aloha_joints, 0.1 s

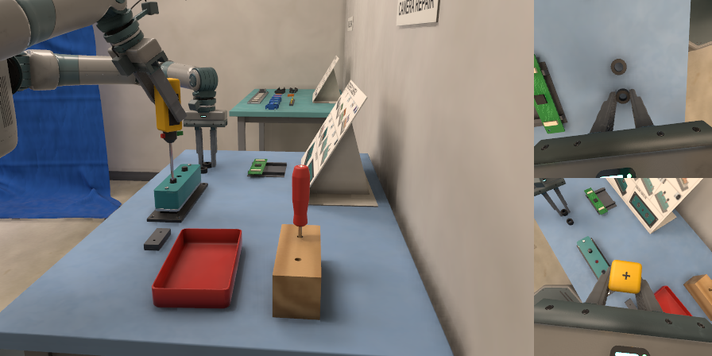R joints 107 56 -84 122 -86 75 -150, 583 -208 243, 40 31 -86, 61 -79 0, 42. L joints 86 40 -89 97 87 -88 -44, 632 225 15, 0 0 -100, -98 19 0, 29. Torso joints 571. Camera 695 -1205 402, 8 95 -30, 100 -9 0
[1.507, 0.702, -1.557, 1.697, 1.517, -1.543, -0.768, 0.22, 1.873, 0.985, -1.469, 2.123, -1.509, 1.314, -2.615, 0.33, 0.571]

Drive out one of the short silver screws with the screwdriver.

[1.507, 0.702, -1.558, 1.697, 1.517, -1.543, -0.767, 0.00, 1.852, 0.958, -1.465, 2.175, -1.514, 1.291, -2.593, 0.25, 0.571]
